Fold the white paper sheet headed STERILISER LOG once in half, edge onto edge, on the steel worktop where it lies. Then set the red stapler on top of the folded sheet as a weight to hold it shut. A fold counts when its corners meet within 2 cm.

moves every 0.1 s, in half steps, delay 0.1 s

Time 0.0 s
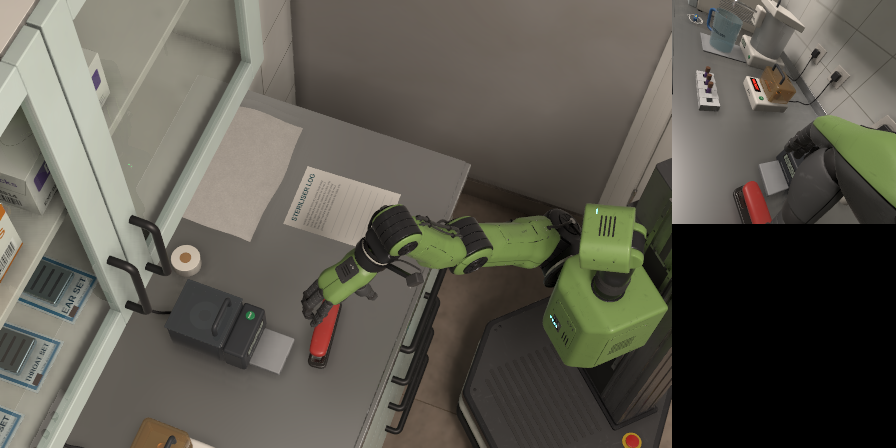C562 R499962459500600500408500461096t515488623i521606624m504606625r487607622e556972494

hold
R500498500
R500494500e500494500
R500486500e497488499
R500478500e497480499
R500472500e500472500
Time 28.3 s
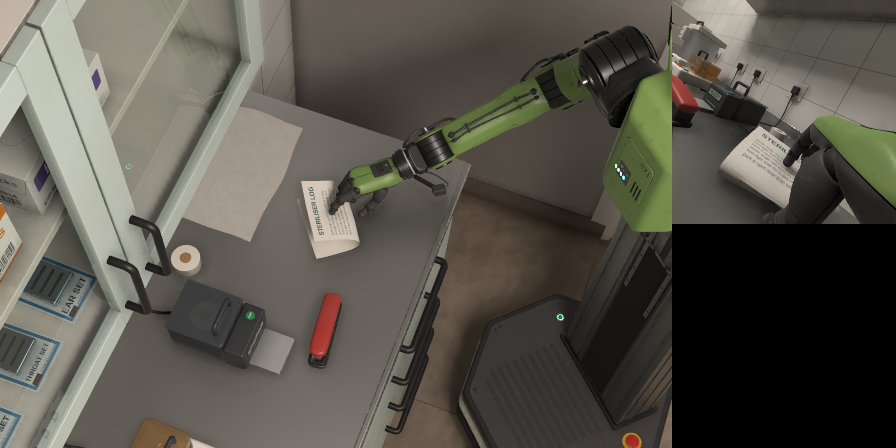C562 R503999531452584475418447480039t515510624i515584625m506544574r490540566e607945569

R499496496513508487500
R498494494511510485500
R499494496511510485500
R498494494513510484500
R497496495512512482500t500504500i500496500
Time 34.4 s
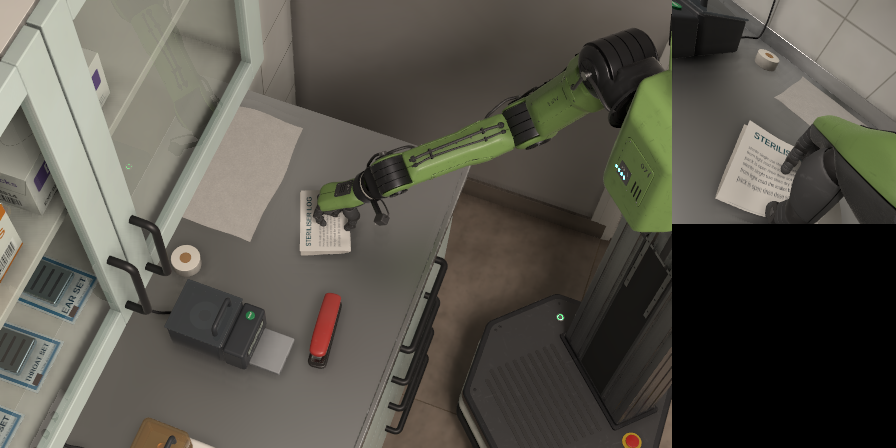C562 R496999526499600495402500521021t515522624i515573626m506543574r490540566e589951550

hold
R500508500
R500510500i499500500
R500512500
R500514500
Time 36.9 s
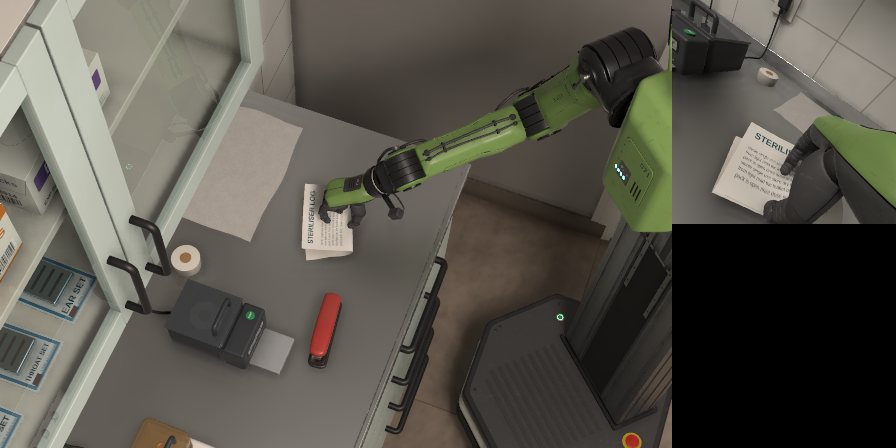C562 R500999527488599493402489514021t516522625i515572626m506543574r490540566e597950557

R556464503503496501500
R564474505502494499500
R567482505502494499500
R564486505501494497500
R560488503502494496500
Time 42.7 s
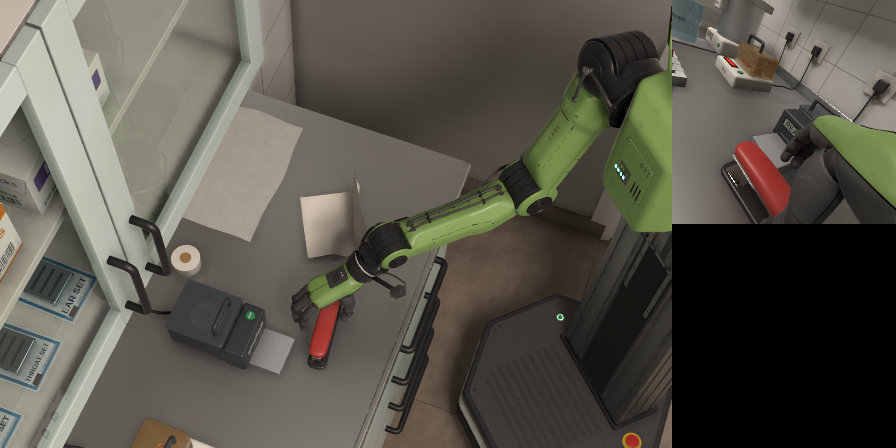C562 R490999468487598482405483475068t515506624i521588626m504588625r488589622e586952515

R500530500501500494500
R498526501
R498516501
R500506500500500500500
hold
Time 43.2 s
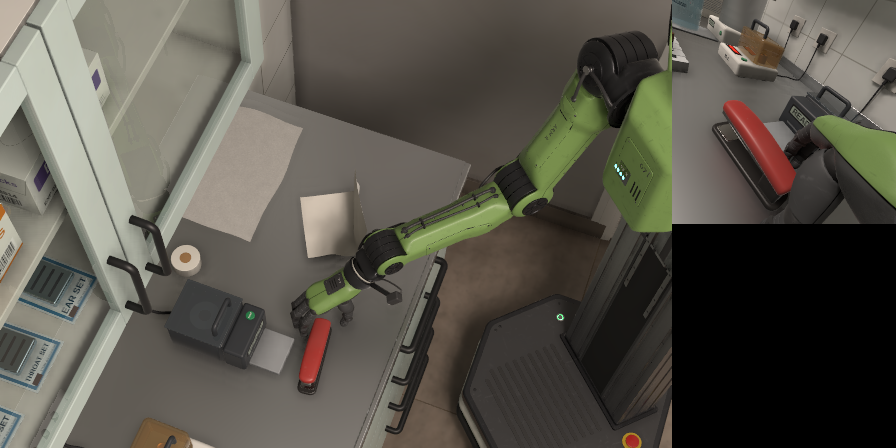C562 R490999468490598483404486475068t515506624i521588626m504588625r488589622e584952514

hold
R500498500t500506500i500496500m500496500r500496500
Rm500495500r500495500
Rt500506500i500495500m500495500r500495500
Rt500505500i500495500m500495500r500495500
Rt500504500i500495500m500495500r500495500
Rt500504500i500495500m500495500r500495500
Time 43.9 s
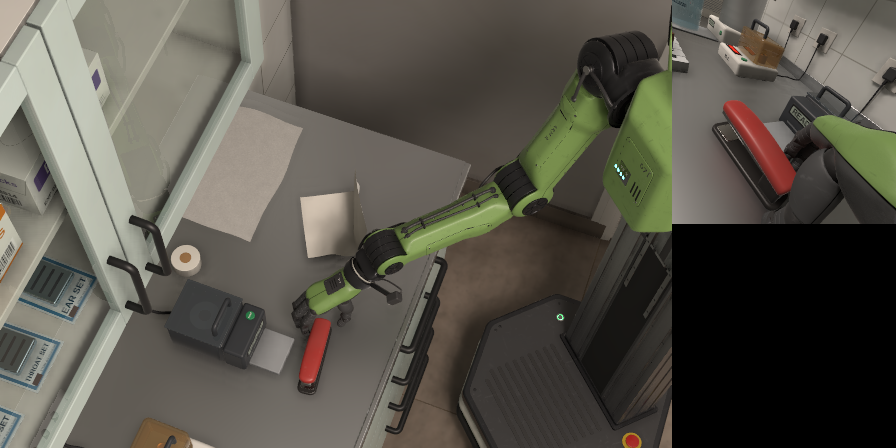C562 R490999468490598483404486475054t515513624i521582626m504582625r488582622e584952514

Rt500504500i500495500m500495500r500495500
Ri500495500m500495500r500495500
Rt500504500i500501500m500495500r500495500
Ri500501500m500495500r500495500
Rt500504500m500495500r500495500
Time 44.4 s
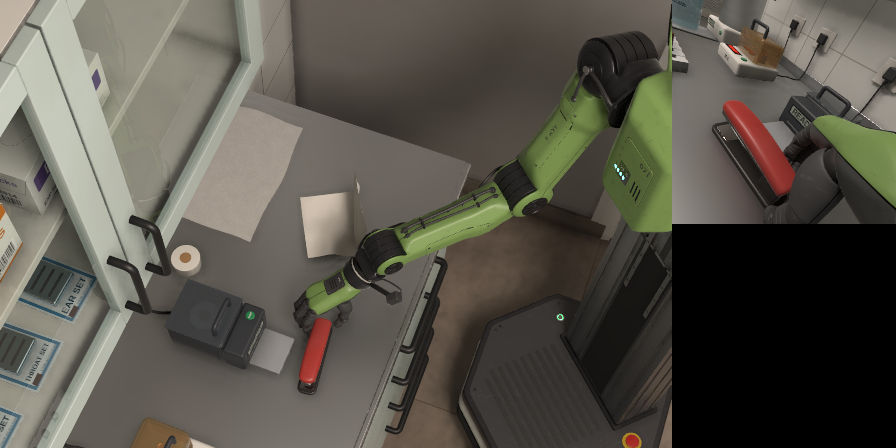C562 R490999468490598483404486475043t515518624i521578626m504574625r488575622e583952514

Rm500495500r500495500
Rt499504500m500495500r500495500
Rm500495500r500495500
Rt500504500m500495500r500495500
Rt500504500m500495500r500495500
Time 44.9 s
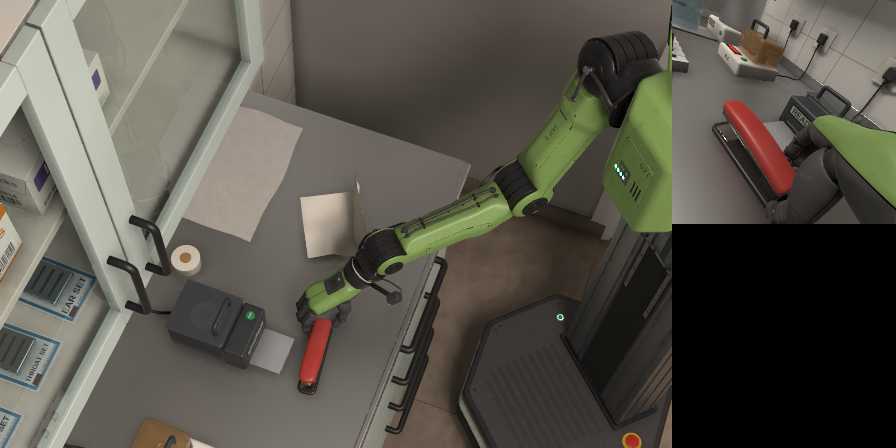C562 R490999468490598483404486475035t515523624i521579626m504567626r488567622e583952514

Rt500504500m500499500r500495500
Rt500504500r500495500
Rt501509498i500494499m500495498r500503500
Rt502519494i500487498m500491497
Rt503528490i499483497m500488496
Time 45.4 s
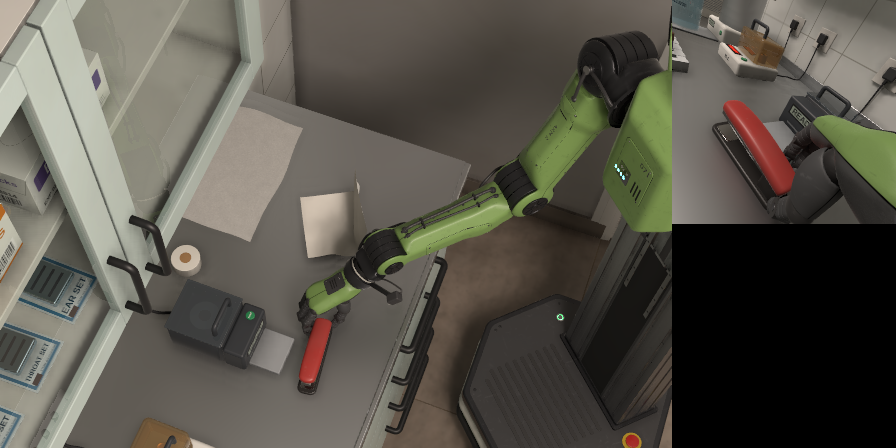C562 R490999469490598483404486475029t515527624i521577625m504565626r488563622e584952514

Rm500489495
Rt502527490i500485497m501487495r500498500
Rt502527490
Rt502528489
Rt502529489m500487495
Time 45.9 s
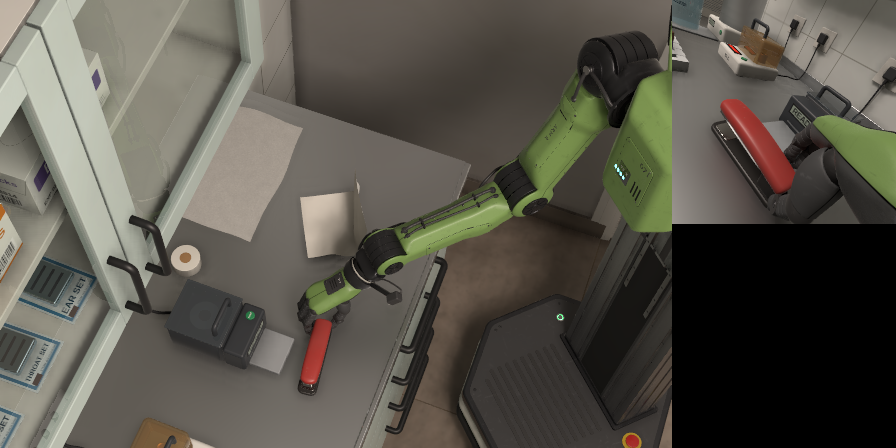C562 R490999469490598483404486475025t516529624i521573625m504564625r488564622e583952514

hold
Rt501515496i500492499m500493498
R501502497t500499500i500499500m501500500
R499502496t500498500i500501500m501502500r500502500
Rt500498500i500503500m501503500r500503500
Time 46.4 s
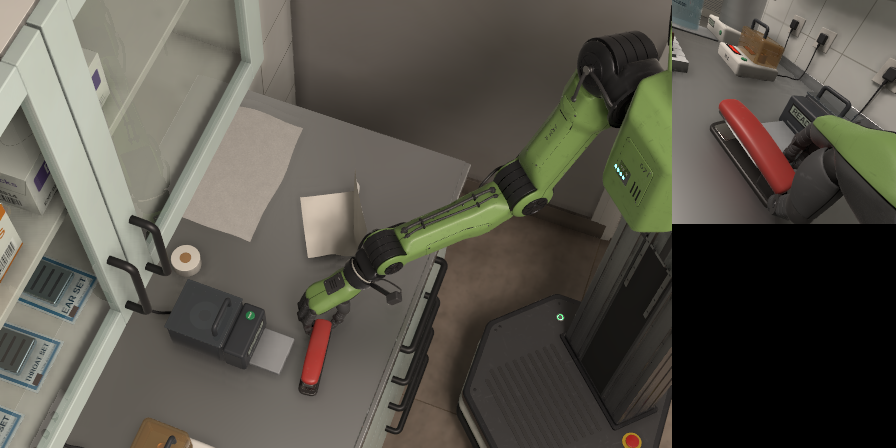C562 R490999468490598483404486475027t516527624i521574625m504565626r488563622e583951514

R499500496t500497500i500504500m500504500r500505500
Rt500491500i500508500m500511500r500511500
R501498494t500483500i500518500m500518500r500514500
R499498491500498500500t500483500i500515500m500516500r500518500
R495498486i500506500m500511499r500513500
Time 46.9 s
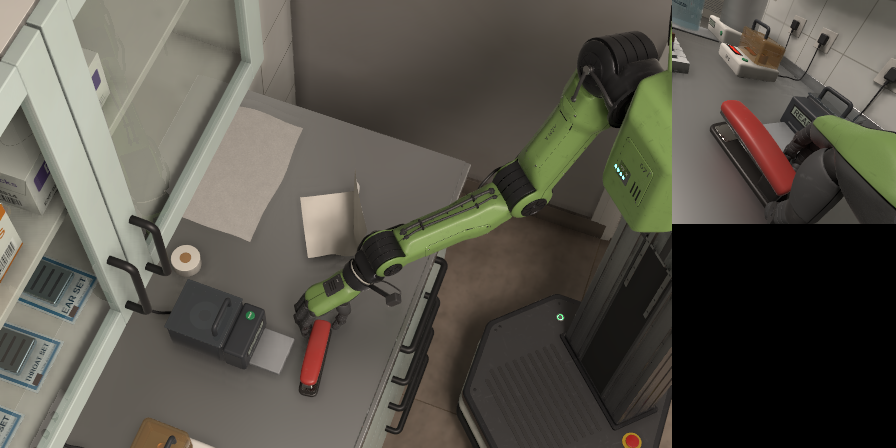C562 R490999467490598483404486475055t515514624i521589626m504580626r488577622e583951513

R493500478500496500500i500497500
R491500472500496500500i500494500
R489498469500496500500i500496500
R491500470500494500500
R491498470500494500500
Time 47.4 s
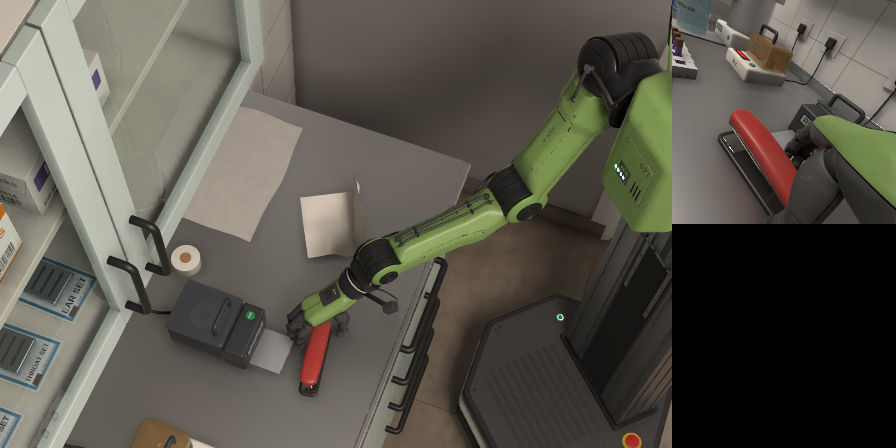C562 R487999461491598482405486472066t515506624i521587625m504588625r488588622e579949508

R491498470500494500500
R490498471
R493500478500496500500
hold
hold
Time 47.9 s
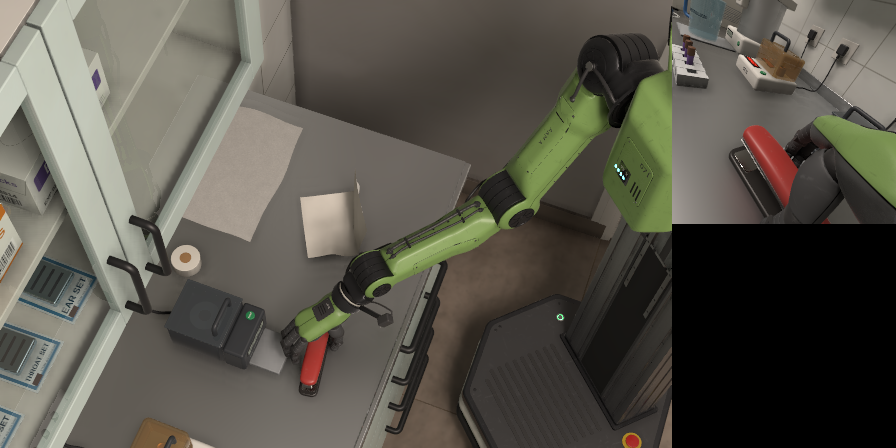C562 R485999454491598482406486468066t515506624i521587625m504588625r488588622e575946505

hold
hold
Rt500506500i500495500m500495500r500495500
hold
Ri500495500m500495500
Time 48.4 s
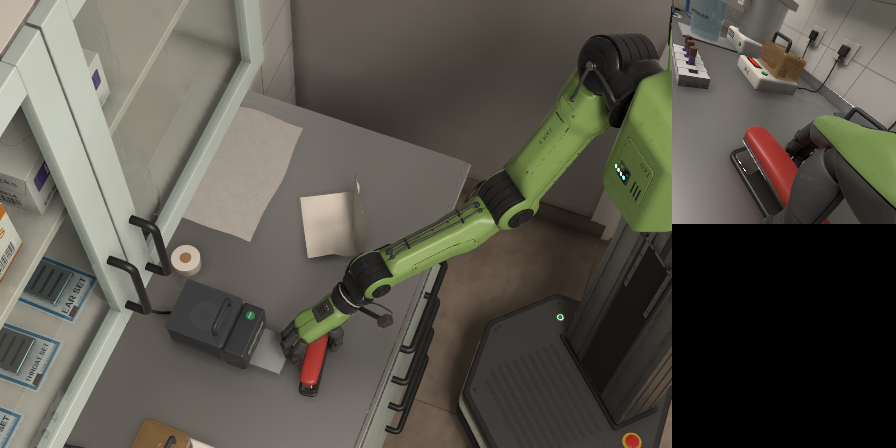C562 R485999454491598482407486467064t515507624i521586626m504587625r488587622e575946505

Rt499504500i500495500m500495500r500495500
Rt499504500i500495500m500495500r500495500
Rt500504500i500495500m500495500r500495500
Rt500504500i500495500m500495500r500495500
Rt500504500i500495500m500495500r500495500
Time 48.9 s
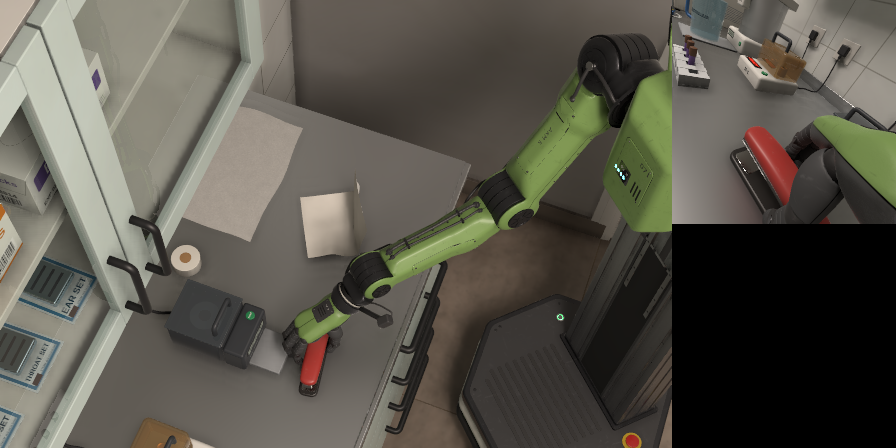C562 R485999454491598482407486467047t515515624i521577626m504578625r488578622e575946505

Rt500504500i500495500m500495500r500495500
Rt500504500i500494500m500495500r500495500
Rt500504500i500495500m500495500r500494500
Rt500504500i500494500m500495500r500494500
Rt500504500i500499500m500495500r500494500
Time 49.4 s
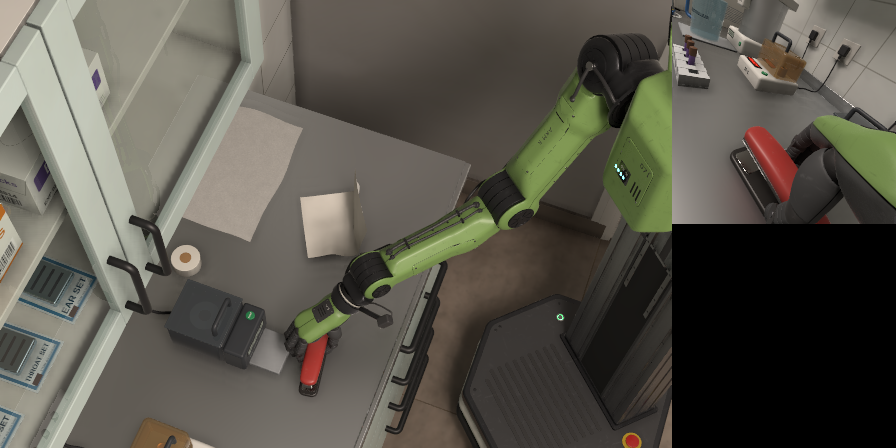C562 R485999454491598482407486467035t515521624i521570626m504570625r488571622e575946505

R502500499t500499500m500495500r500494500
Rm500495500r500494500
Rm500495500r500494500
Rm500495500r500494500
Rm500495500r500494500
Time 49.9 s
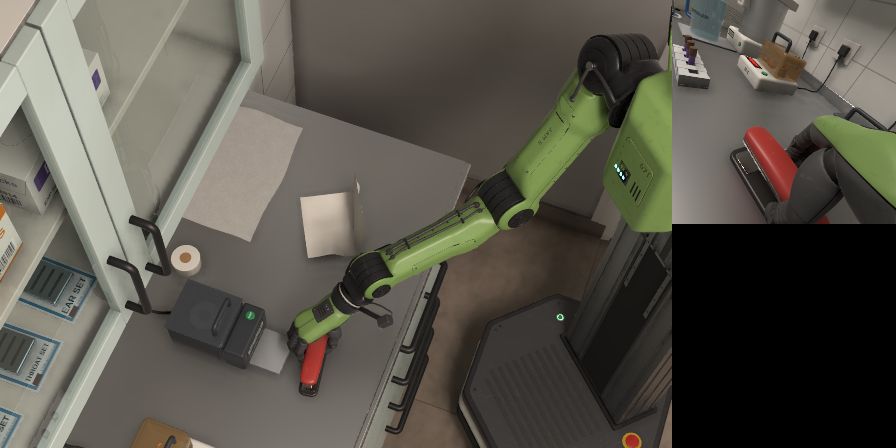C562 R485999454491598482406486467030t515520624i521570626m504562625r488560622e575946505

Rm500495500r500494500
Rm499495500r500494500
Rm499495500
Rm500495500
Rt500503500i500498500m500499500r500504499
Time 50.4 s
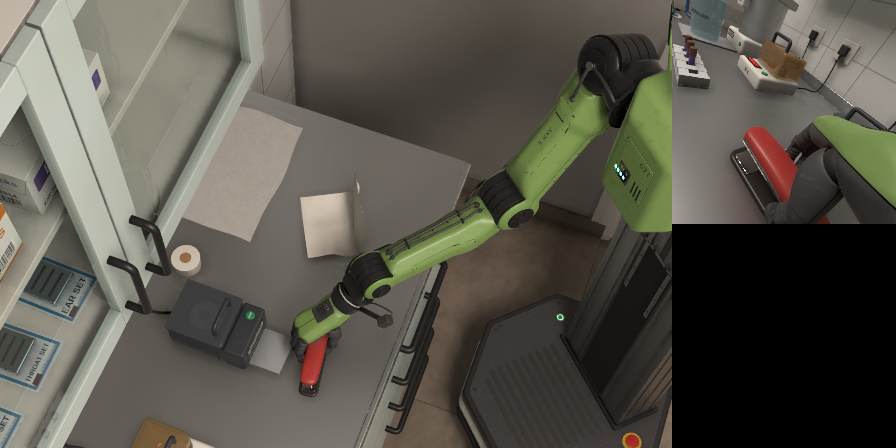C562 R485999454491598482406486467027t515520624i521570626m504555626r488552622e575946504

Rt501514498i500492498m501498498
Rt501521495i499488497m501496497r500504500
Rt502525493i499485496m501493496
Rt501524492i499487496m500490495
Rt501519494i500491497
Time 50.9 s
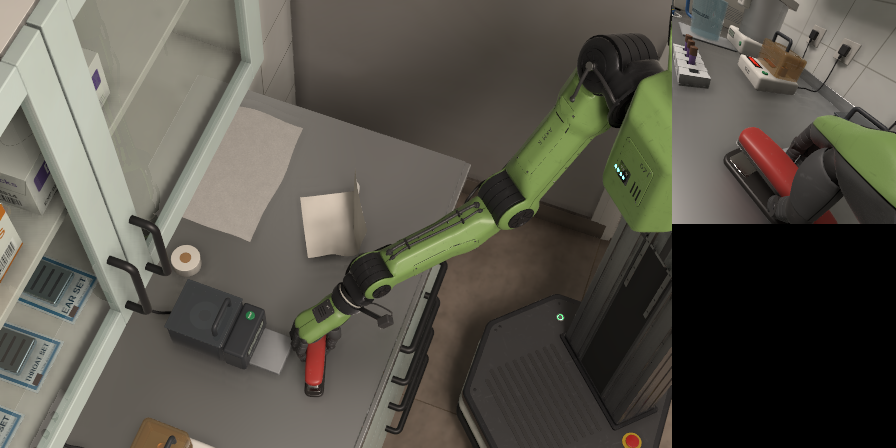C562 R485999454492598482406486467016t516528623i520563624m505555625r488556622e575946505

Rt501521494i500490498m500488495r500498500
hold
hold
hold
R500474500
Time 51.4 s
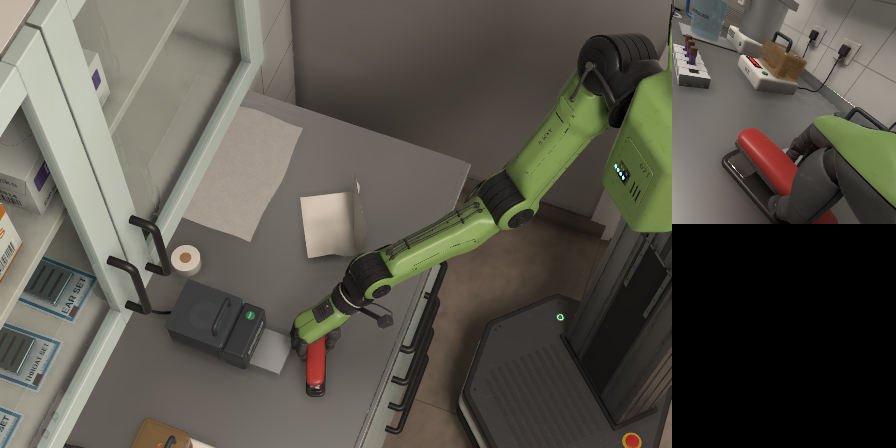C562 R485999454492598482407486467016t515528624i520563625m503554626r488554622e575946504

R502450499501498502500
R502436503499498503500t502523492i500490496m502489494
R502432513499500503500t502522493i500491497
R499428534499506503500t502525492i500489497m502488494
R498430554499510503500t503528490i500488496m502487493
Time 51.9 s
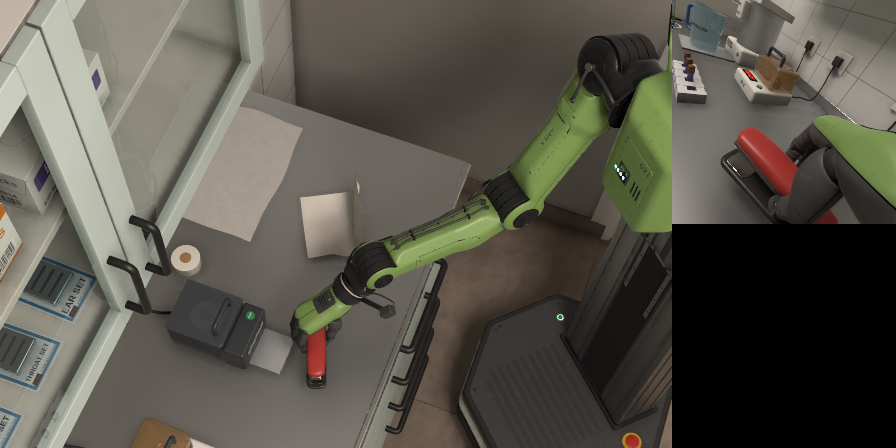C562 R485994455490598482407484467015t515528624i521562624m503554626r488554622e578948506

R501438572499514503500t503531488i499486495m502486492
R503442585499518503500i499486495
R510452593499520503500i499489496m497484491
R516462598499522503500i499491497m495483491r501495498
R522474599500524500500
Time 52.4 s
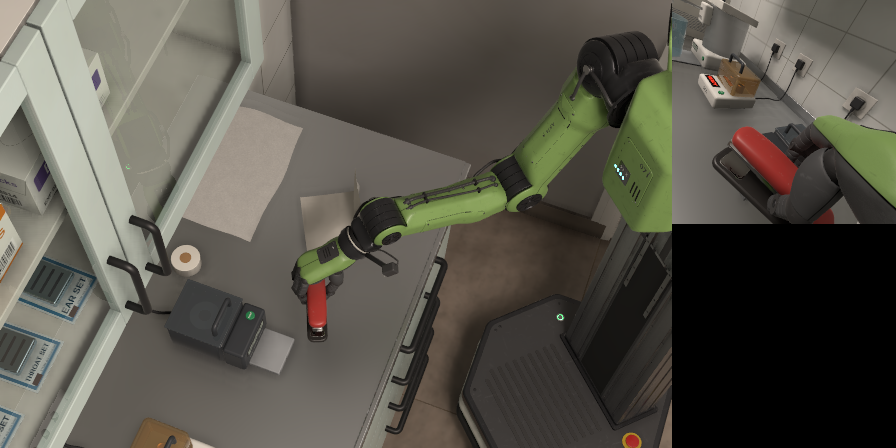C562 R486978477484597483403481482014t516528624i522559623m510555626r488555622e583952522

R527480600500524500500
R532484600500524500500
R536486599500522500500
R544488596501520502500
R550492594501520502500
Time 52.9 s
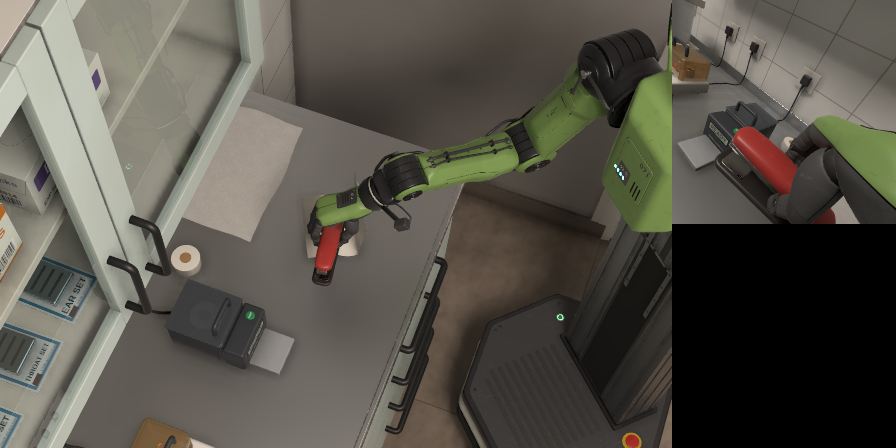C562 R493973500481597486402481501014t516528624i521560624m507555626r488552621e589953541

R556496590501518502500t503531488m498482490r500498499
R562498584501514502500
R569504579
R571508572503500501500m501484491
R572514560503490501500
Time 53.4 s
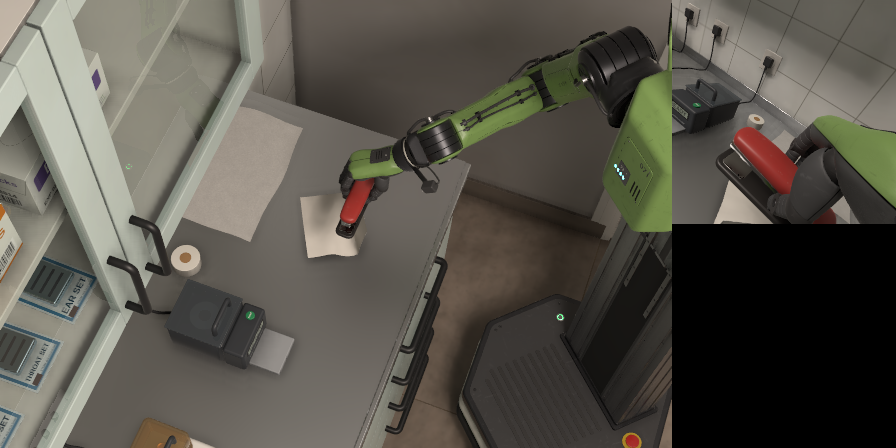C562 R510973526477597490403479514014t516528624i521560624m504554626r488552621e604939578

R568518543501480497500
R559520530501478494500m504486492
R545516520501480494500
R527508511
R511502505501496497500t501530488
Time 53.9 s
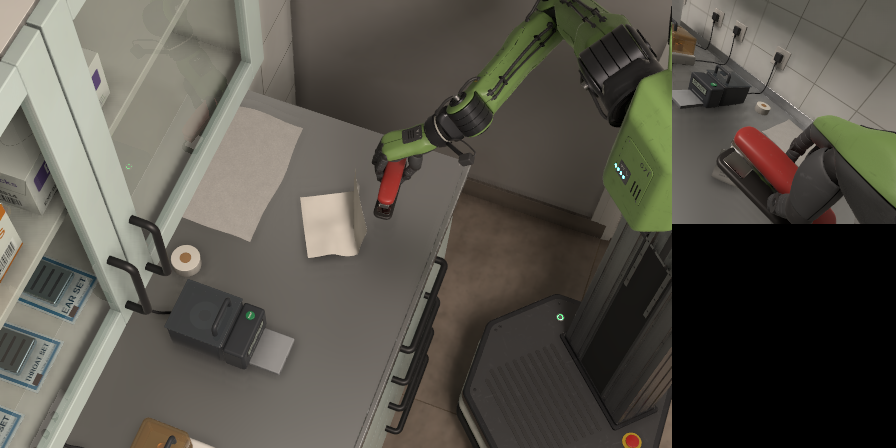C562 R524977535481597487402481499013t516529623i521560624m501554625r488552621e607921596

hold
Rm504485492
R500502500
R496520501t500530488m503484491
R489540498498502501500m499482489
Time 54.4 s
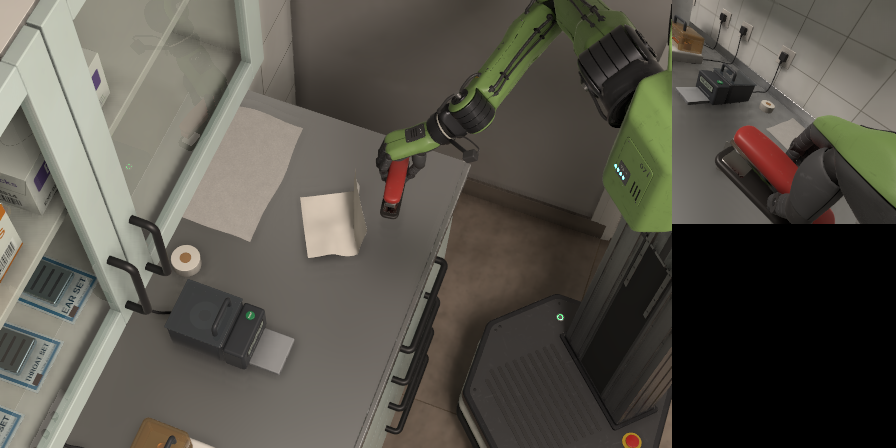C562 R525978535482598487402482498014t517529623i521560624m507555626r488553621e607920596

R481542494499504503500
R473532492502504503500
R467516491502504503500
R463506492501506504500
R457500490501508504500
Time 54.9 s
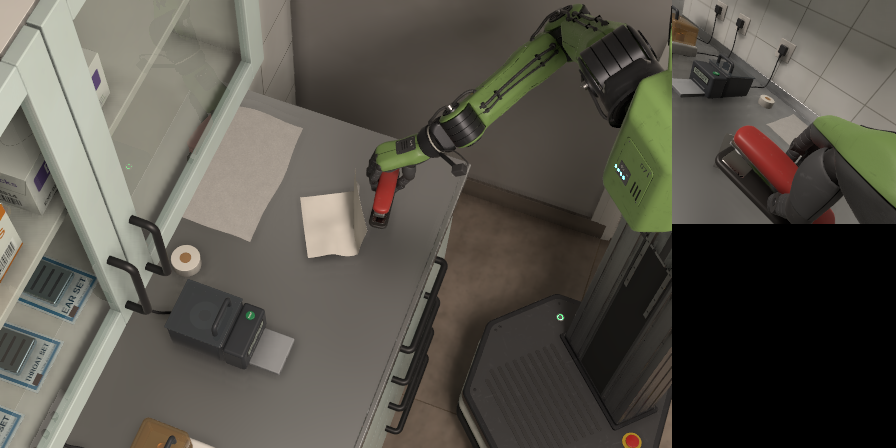C562 R520986534480597488402480500013t516529623i521560624m504554626r488553621e611932587

R453498491502508503500
R450502491502506503500
R447506490501506504500
R446512491
R448518494501504502500
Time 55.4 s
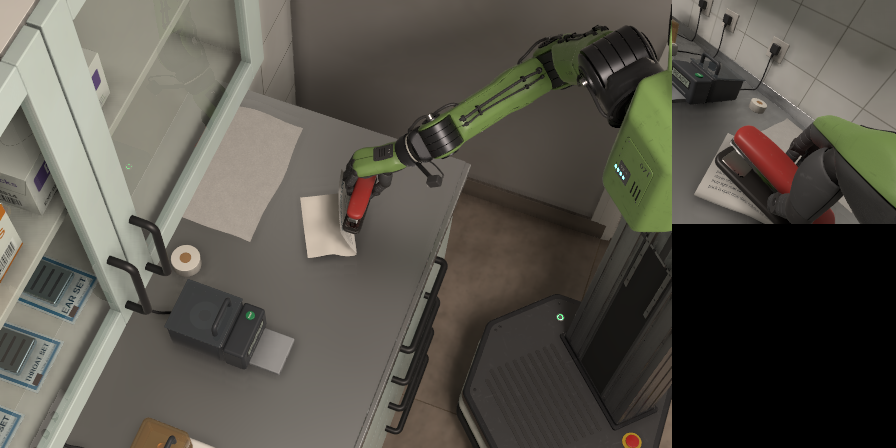C562 R507988532476597490403477506013t516529623i521560624m504554626r488553621e605941576

R453522495500504500500t499530488i500491497r500497498
R459520494
R475510495500502500500
hold
hold
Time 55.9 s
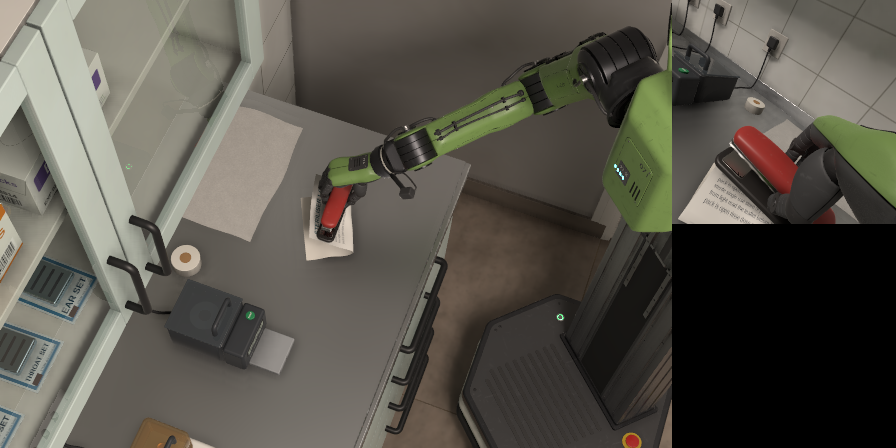C562 R496993530475597491403476509013t516529623i521560624m504554626r488553621e598946566

hold
hold
hold
R488514496t498530488m502482489
R478528493
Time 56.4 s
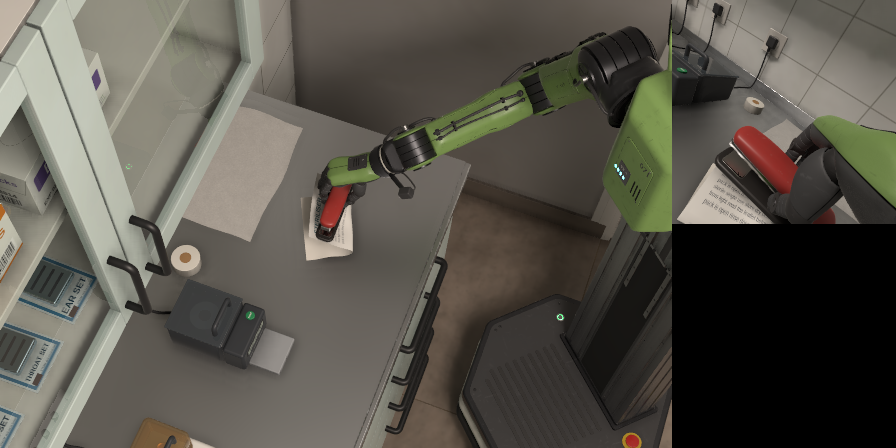C562 R496993531475597491403476509013t516529623i521560624m504554626r488553621e598946566

R472532490
R474530491500498500500
R481526494
R488522496499500498500
R491520497
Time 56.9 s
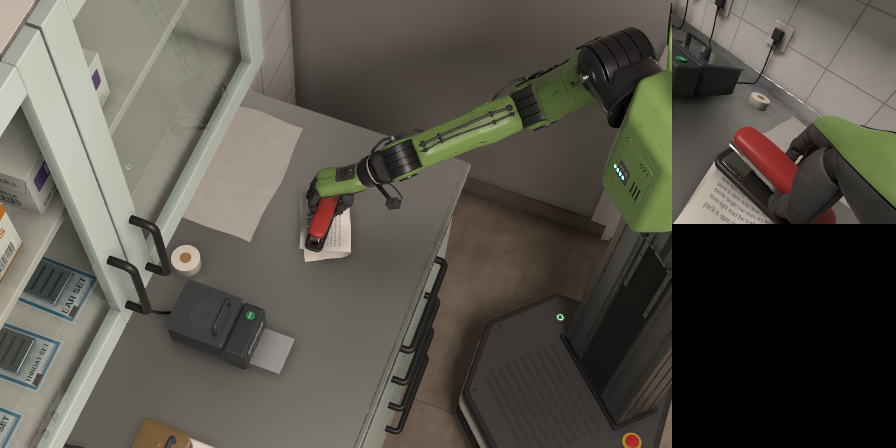C562 R490999529476597491403476508013t515529623i521560624m503554626r488553621e593949559

R491518497
R494512499
Rt498530488i500492498m503481488
hold
hold
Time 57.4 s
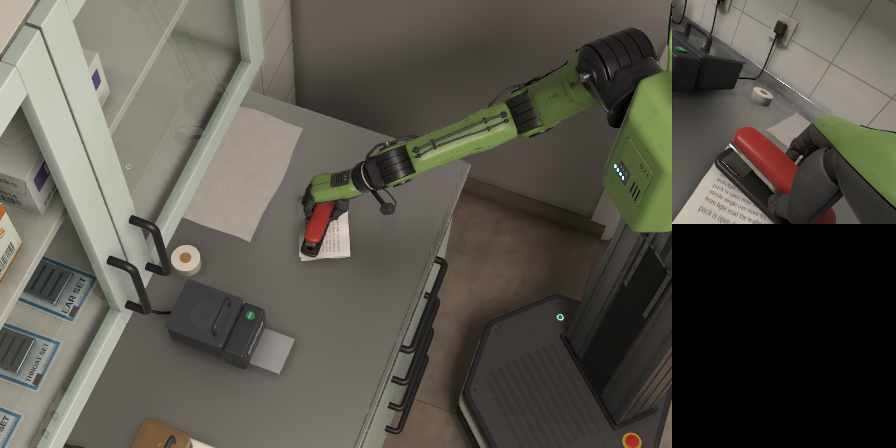C562 R488999528476597491403477509013t515529623i521560624m503554626r488553621e591949556

hold
hold
R502504499499502498500
R502508499
R499510498
R499510498499500498500
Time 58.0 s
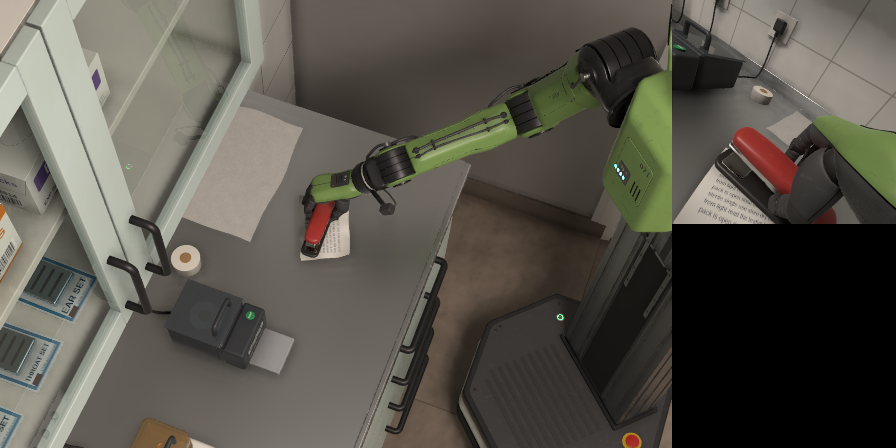C562 R488999528477597490403478510014t515529623i521561624m503554626r488553620e591950555

R500512500501502497500
R500498500500500500500
hold
hold
hold
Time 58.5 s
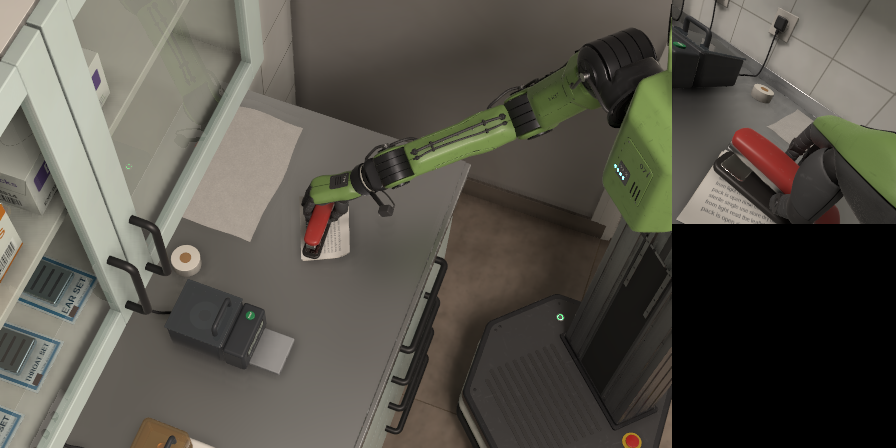C562 R488999528478597490403478510013t514530623i521561624m503554625r488552620e591950555

hold
hold
hold
Rt499522493i499493498m502486492r500499500
R502500499t500508498i500498499m501495497
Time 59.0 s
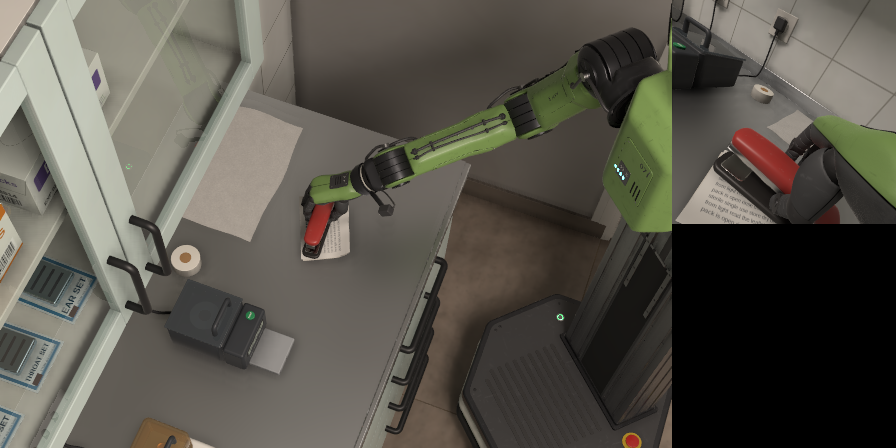C562 R488999528477597490403478510013t514530623i521561624m503554625r488552620e591950555

Rt500499500i500501500m499500500r500501500
R502498499t500498500i500503501m497502500r500502500
Rt500497500i500504501m499503500r500504500
Rt500497499i500504500m499504499r500505500
Rt501490500i500513500m500516499r500513500
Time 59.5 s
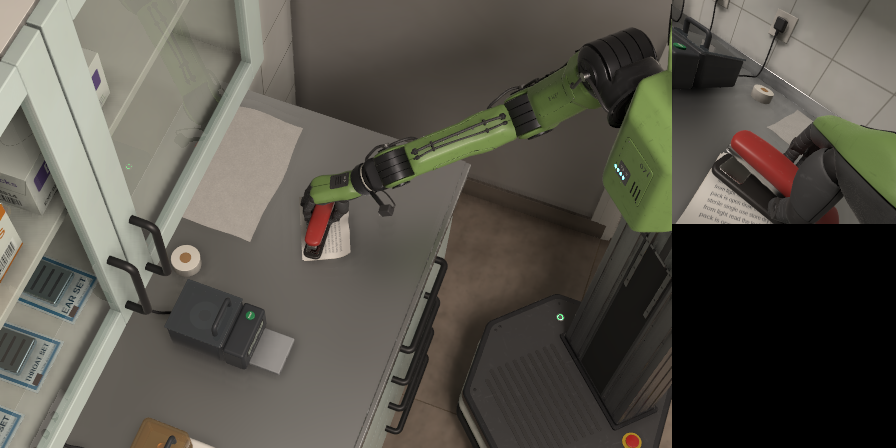C562 R488999528477597490403478510021t514525623i521565625m503557625r488557621e591950555

Rt501482500i500521500m501520500r500526501
Rt501485501m501523500
Rt500492500i500508500r500515500
Rt500499500r500506500
Rm501502500r500503500
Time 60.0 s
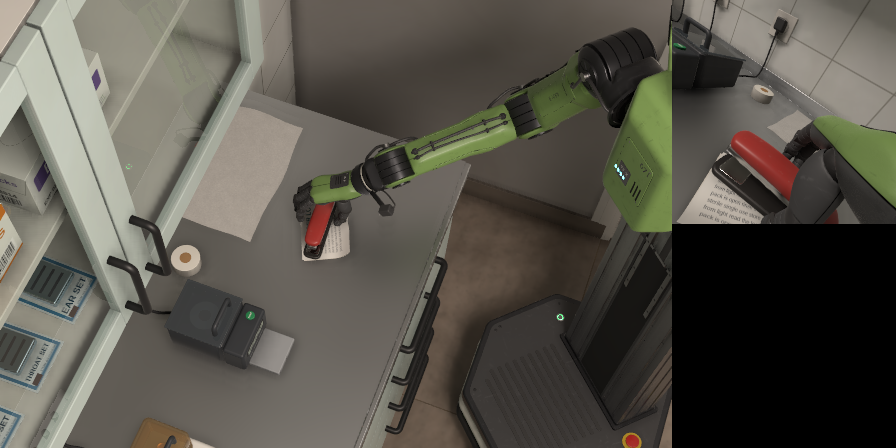C562 R488999528477597490403478510060t515509624i521584625m503583625r487583621e591950555

hold
Ri500501500
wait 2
R502466499503494508500
R504428499506488515500
R518406495506482520500
R535402488506478523500
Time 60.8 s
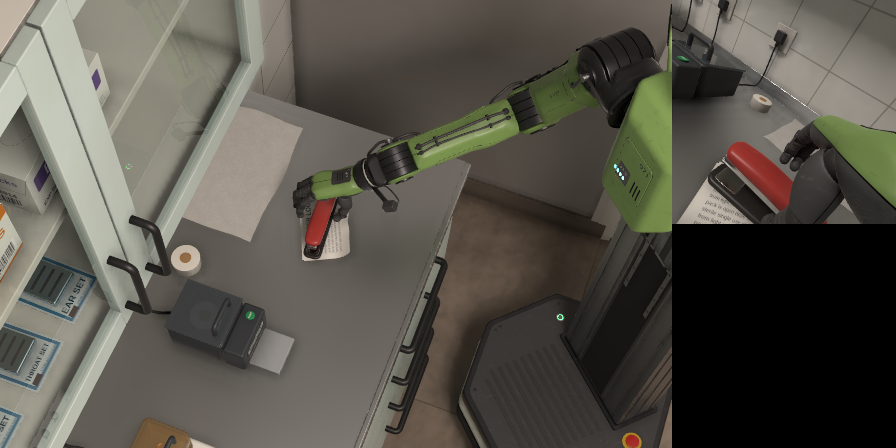C562 R488997528471595491404471503060t515509624i521584625m504584625r487585622e594948562

R553406478506474520500
R566418472507472517500
R564434473506474513500
R551452479506480508500
R529474490
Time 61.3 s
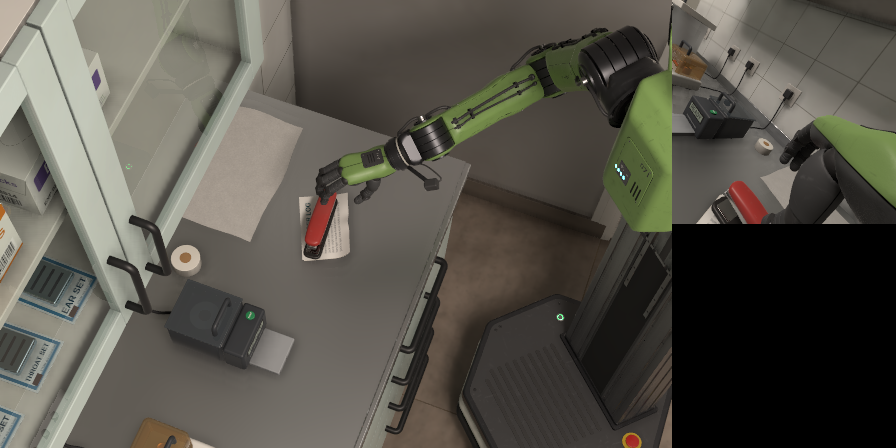C562 R500976523459591489411458482060t515509624i521585625m504584625r487585622e603941575

R512492497501496502500
hold
R500502500500500500500
R500500500
hold
